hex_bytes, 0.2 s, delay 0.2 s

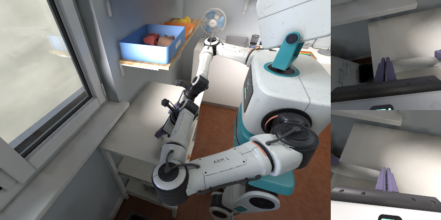R 18 630 698, -53 83 17, 31 1 95, 4. L -52 629 529, -51 83 22, 39 0 92, 4. Base. Camera 1545, -2 66 75, 100 2 0

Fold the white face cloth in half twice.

6A67FD84E8018437FAFFF68E81484B7FB83780DFFF800800800
